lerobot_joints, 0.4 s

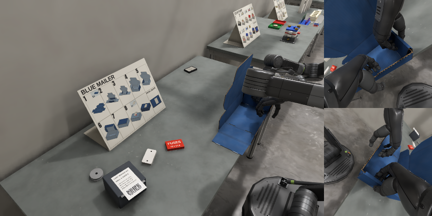R joints 42 36 -44 111 73 -88 -38, 384 -117 831, 1 -14 -99, -4 99 -14, 15, tips 12 33 125, 23 64 128, 3 63 123, -13 61 121, -27 63 110. L joints 93 12 -112 127 49 -89 124, 317 -4 837, -12 -1 -99, -99 -3 12, 41, tips 15 -17 124, 21 -72 125, 4 -74 125, -12 -74 121, -28 -68 109. Torso joints 270. Base. Camera 198 1049 1550, 48 -64 -60, -79 -61 1
{"right_j1.pos": 42.1, "right_j2.pos": 36.5, "right_j3.pos": -43.9, "right_j4.pos": 111.0, "right_j5.pos": 73.3, "right_j6.pos": -87.5, "right_j7.pos": -38.2, "right_grip.pos": 16, "right_thumb_x.pos": 12.2, "right_thumb_y.pos": 33.0, "right_thumb_z.pos": 125.3, "right_index_x.pos": 23.4, "right_index_y.pos": 64.1, "right_index_z.pos": 127.9, "right_middle_x.pos": 2.9, "right_middle_y.pos": 62.8, "right_middle_z.pos": 123.5, "right_ring_x.pos": -13.0, "right_ring_y.pos": 60.7, "right_ring_z.pos": 121.2, "right_little_x.pos": -27.5, "right_little_y.pos": 63.3, "right_little_z.pos": 109.6, "left_j1.pos": 93.0, "left_j2.pos": 12.2, "left_j3.pos": -112.2, "left_j4.pos": 127.5, "left_j5.pos": 49.5, "left_j6.pos": -88.5, "left_j7.pos": 123.5, "left_grip.pos": 43, "left_thumb_x.pos": 15.0, "left_thumb_y.pos": -17.0, "left_thumb_z.pos": 124.5, "left_index_x.pos": 21.0, "left_index_y.pos": -71.9, "left_index_z.pos": 125.2, "left_middle_x.pos": 4.3, "left_middle_y.pos": -73.9, "left_middle_z.pos": 125.2, "left_ring_x.pos": -12.4, "left_ring_y.pos": -73.8, "left_ring_z.pos": 121.2, "left_little_x.pos": -28.0, "left_little_y.pos": -68.1, "left_little_z.pos": 108.9, "t1.pos": 269.7, "forward.pos": 0.0, "left.pos": 0.0, "turn_left.pos": 0.0}

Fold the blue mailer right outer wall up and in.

{"right_j1.pos": 42.2, "right_j2.pos": 36.3, "right_j3.pos": -44.2, "right_j4.pos": 110.9, "right_j5.pos": 72.8, "right_j6.pos": -87.7, "right_j7.pos": -37.8, "right_grip.pos": 1, "right_thumb_x.pos": 16.5, "right_thumb_y.pos": 67.3, "right_thumb_z.pos": 110.6, "right_index_x.pos": 22.0, "right_index_y.pos": 55.7, "right_index_z.pos": 125.3, "right_middle_x.pos": 4.0, "right_middle_y.pos": 53.5, "right_middle_z.pos": 120.0, "right_ring_x.pos": -12.7, "right_ring_y.pos": 57.4, "right_ring_z.pos": 120.3, "right_little_x.pos": -27.4, "right_little_y.pos": 63.3, "right_little_z.pos": 109.7, "left_j1.pos": 93.0, "left_j2.pos": 12.2, "left_j3.pos": -112.2, "left_j4.pos": 127.5, "left_j5.pos": 49.5, "left_j6.pos": -88.5, "left_j7.pos": 123.5, "left_grip.pos": 28, "left_thumb_x.pos": 15.0, "left_thumb_y.pos": -24.8, "left_thumb_z.pos": 124.5, "left_index_x.pos": 21.0, "left_index_y.pos": -63.9, "left_index_z.pos": 125.2, "left_middle_x.pos": 4.3, "left_middle_y.pos": -65.8, "left_middle_z.pos": 125.2, "left_ring_x.pos": -12.4, "left_ring_y.pos": -67.3, "left_ring_z.pos": 121.2, "left_little_x.pos": -27.5, "left_little_y.pos": -60.0, "left_little_z.pos": 108.9, "t1.pos": 269.6, "forward.pos": 0.0, "left.pos": 0.0, "turn_left.pos": 0.0}
